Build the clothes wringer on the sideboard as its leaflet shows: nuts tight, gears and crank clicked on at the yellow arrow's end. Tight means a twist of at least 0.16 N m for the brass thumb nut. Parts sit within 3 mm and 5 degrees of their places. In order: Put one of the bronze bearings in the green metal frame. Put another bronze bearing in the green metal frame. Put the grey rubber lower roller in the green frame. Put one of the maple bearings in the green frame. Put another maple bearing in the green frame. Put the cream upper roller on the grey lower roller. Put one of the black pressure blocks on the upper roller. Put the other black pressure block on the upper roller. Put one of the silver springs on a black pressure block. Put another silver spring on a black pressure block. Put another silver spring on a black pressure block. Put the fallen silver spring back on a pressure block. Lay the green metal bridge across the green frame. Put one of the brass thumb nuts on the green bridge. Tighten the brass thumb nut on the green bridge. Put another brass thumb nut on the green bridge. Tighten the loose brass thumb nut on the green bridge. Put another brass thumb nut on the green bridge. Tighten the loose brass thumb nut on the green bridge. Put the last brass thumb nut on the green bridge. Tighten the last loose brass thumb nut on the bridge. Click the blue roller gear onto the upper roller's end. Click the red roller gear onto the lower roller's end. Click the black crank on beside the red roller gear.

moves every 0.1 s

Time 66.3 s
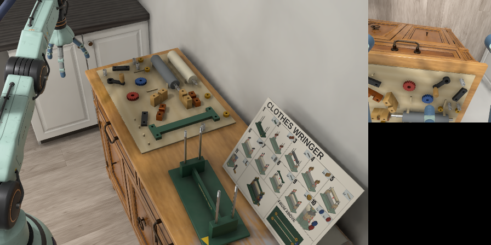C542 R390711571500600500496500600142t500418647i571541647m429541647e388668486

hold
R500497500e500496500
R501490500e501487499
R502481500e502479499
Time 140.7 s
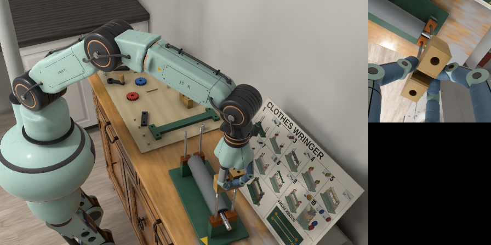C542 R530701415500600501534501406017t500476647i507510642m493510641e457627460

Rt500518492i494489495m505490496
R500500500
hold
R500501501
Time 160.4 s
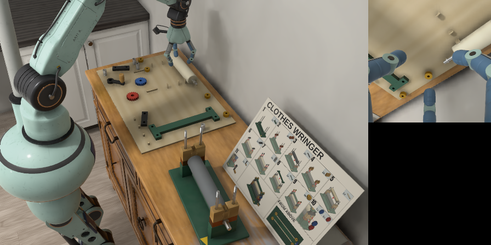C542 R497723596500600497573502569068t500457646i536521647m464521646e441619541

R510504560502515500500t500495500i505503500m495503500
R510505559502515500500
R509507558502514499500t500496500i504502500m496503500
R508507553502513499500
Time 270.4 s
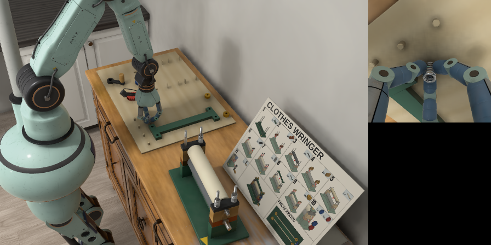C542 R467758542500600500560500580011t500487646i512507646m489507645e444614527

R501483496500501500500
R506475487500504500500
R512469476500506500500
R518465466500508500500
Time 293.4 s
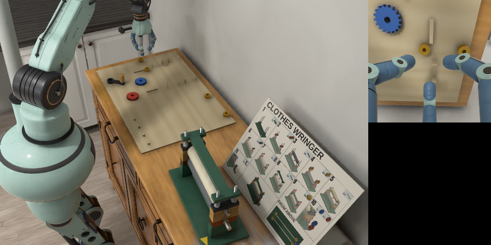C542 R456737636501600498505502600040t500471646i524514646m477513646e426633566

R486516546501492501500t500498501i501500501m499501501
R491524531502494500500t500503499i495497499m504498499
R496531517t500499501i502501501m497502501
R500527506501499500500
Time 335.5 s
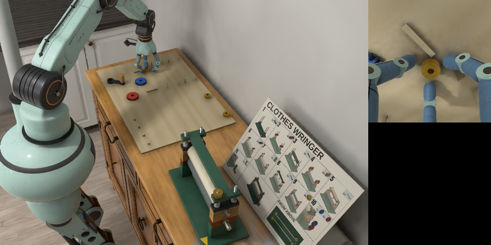C542 R460760631500600499573500568042t500471647i525514646m475515646e431643569

R500504500t500512500i490494500m509494500
Rm510494500
Rt500503499i496498499m504498499
Rt500507497i491495496m509495496
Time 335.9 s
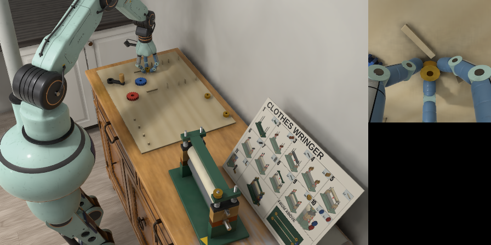C542 R460760631500600500573500568024t500481647i517510647m483510646e431643569

Rt500510495i487493493m511494494
Ri488493494
hold
hold
hold
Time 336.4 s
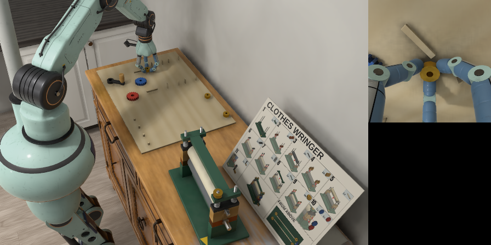C542 R460760631500600500573500568020t500482646i515510646m484509645e431643569

R500493499i490492495
R501485497
R504479485500497500500
R506477471500494500500
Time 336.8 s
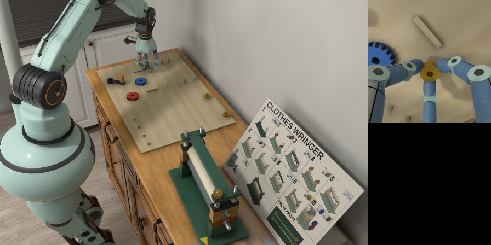C542 R461754626500600500571500570020t500482646i516509646m485509645e431638567

R509475457500492500500t500509496i488492494m510494495
R510475448500490500500t500511495i487491492m511493494
R511475444499489500500t500512494i485490491m513492493
R510476444499489500500t500513494i484490491m514491493
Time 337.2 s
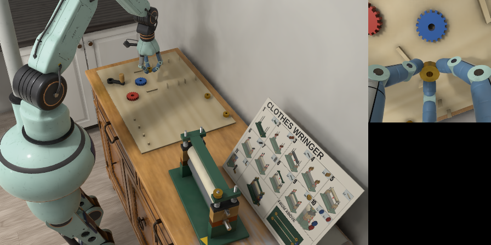C542 R466743604501600501560499580020t500482646i515509646m485509645e432622552

R510478444499489500500i485490491
R511479444499489501500
R511478443499488501500
R511477443499488500500
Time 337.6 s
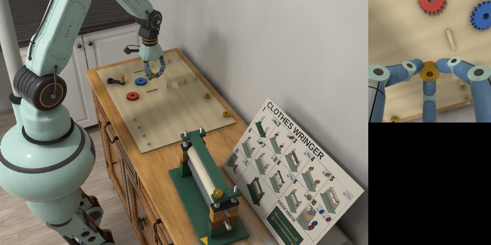C542 R470733579500600501545499589020t500482646i515509646m485509645e430609535

R512477443499489500500
R512477443499489500500
R511477445498489500500
R511476446498489500500
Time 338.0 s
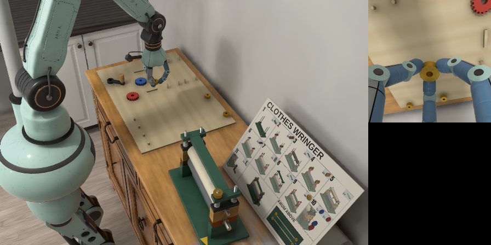C542 R475723555500600501530499596020t500482646i515509646m485509645e425600519

R513476445499489500500
R514478445499489500500
R516479443499488500500
R518479441499488500500
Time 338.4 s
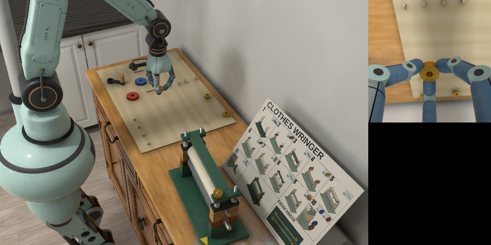C542 R481714530500600501512499599020t500482646i515509646m485509645e419596507

R520481441498488500500
R522484444498488500500
R524486446499488500500
R526487445499488500500i486489491m513491492
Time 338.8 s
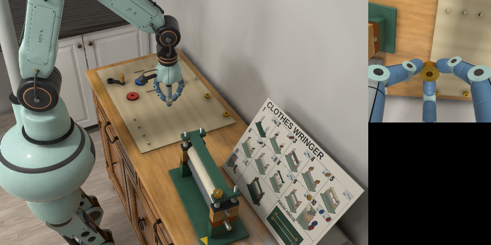C542 R490707506500600501494499600020t500482646i515509646m485509645e418595500

R528488445499488500500
R530489445499488500500
R531491445498488499500
R531492445498488499500
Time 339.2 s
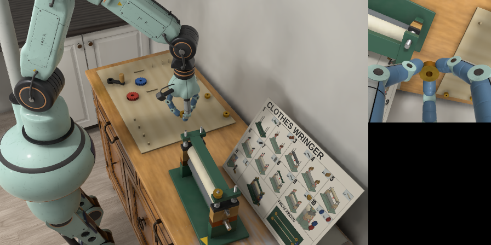C542 R502702482500600501476499597020t500482646i516508645m485508645e426597494

R531492445499487500500
R530493445499487500500
R530493444499488499500
R531492446499488499500
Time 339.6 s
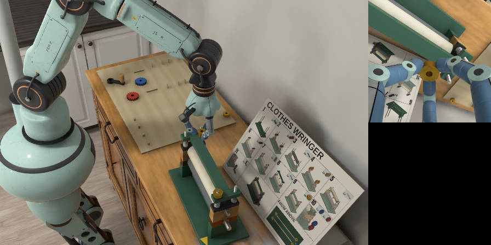C542 R515699458500600501459500591020t500482646i516508645m485508645e437603485

R531492447499488500500
R532493446499488500500
R532492445499488499500
R531492447500488499500
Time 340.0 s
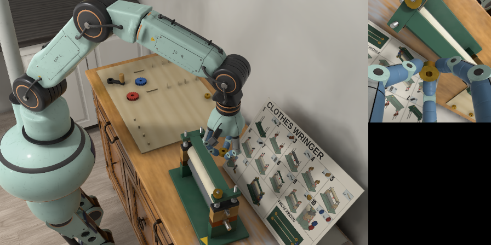C542 R529695434500600500443500582020t500482646i516508645m485508645e450615473

R527496453500489499500i486490492m512490493
R522504463499491500500
R514516476499495500500
R506526487499497499500
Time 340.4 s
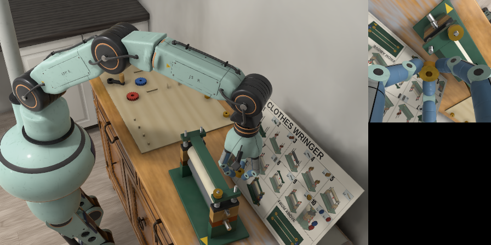C542 R537699420500600500434499575020t500482646i516508645m485508645e460630462

R502524495t500512495i489492494m510492495
R500516499t500510495i490492495m508493495
R500509501i491493496m507493496
R500503501
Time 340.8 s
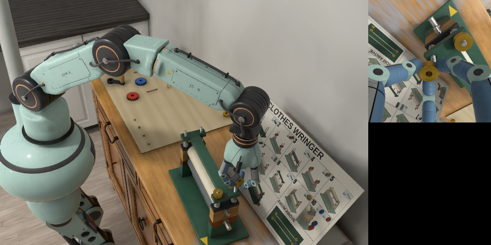C542 R537705419500600500433500574020t500482646i516508646m484508645e461632461

Ri491493495
hold
R499501500
R497505502
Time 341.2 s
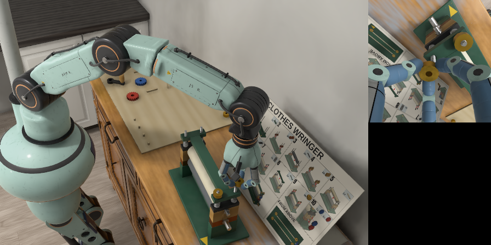C542 R536706420501600500433501574020t500482646i516508646m484508646e461631461

R495509503500501501500
R496509503
R499507501
R500504500
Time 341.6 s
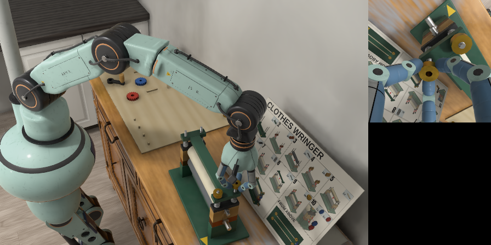C542 R535709420500600500434500575020t500482646i516508646m484508646e460631462

hold
hold
hold
R500505500t500514494i487490492m513491493
R499509499499503500500t500515493i486489491m514491492
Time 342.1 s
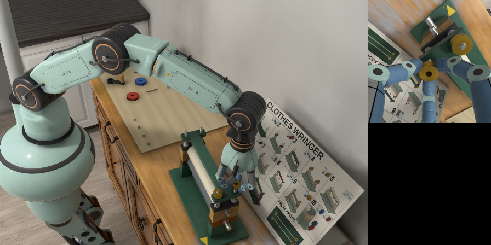C542 R535710420500600500434500575020t500482646i516508646m484508645e461631462

R499507499499523500500i485489491
R499502500500545500500t500517492i484488490m515490491
R499502500500556500500t500519490i482487488m518488488
R500502500500558500500t500521489i480486487m520487487
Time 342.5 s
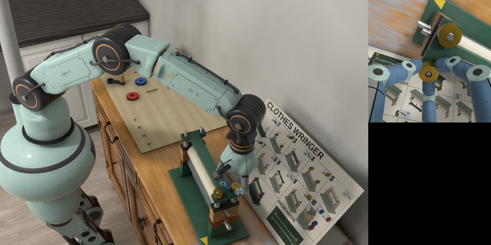C542 R535712420500600499483501599019t500482646i515507645m484508645e461631462

R499501500500558500500t500521488i479486485m521486485
R499501500500558500500m521486486
R499501500500558500500
R499501500501557500500
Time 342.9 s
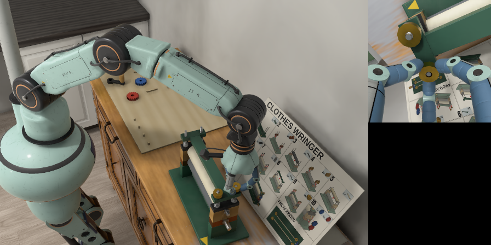C542 R535712420499600499565501576019t500482646i515508645m484508645e461631462

R499501500501558500500
R499501500500558500500
R499501500500559500500
R499501501500558500500
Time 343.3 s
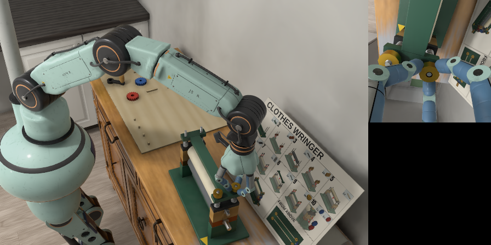C542 R535712420500600500600500499019t500483645i515508645m485508645e461632461

R498501501500557500500
R498501501500558500500
R499501501500558500500i479484485m520484485
R499501501500558500500
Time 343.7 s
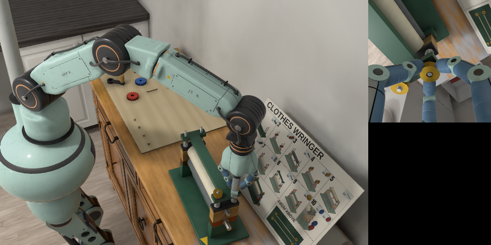C542 R535712420500600500564500423019t500483645i515508645m485508645e461631461

R499501501500558500500
R499501501500558500500
R499501501500558500500
R499501501500558500500t500520490i477485485m519485487
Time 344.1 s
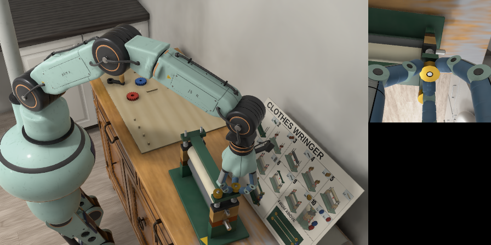C542 R535712420500600500482500402019t500483645i516507645m485508645e461631461

R500501501500558500500
R500501501500558500500
R500501501500558500500
R500501501500558500500
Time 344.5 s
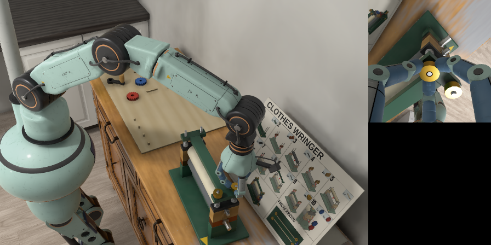C542 R535712420500600500413500450019t500482646i516507645m485507645e461631461

R500501500500558500500
R500501500500554500500t500516492i482489489m515489491
R500500500500536500500t500506497i494496497m505496497
R500500500500511500500t500499500i501500500m499501500
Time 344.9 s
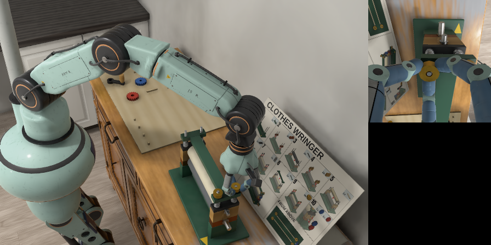C542 R535712420500600500402500521020t500482646i516507645m485507645e461631461

R500499500500480501500t500497500i503502500m498501500
R500499500500454501500t500496500i504502500m497502500
R500500500500443500500
R500500500500442500500m498501500
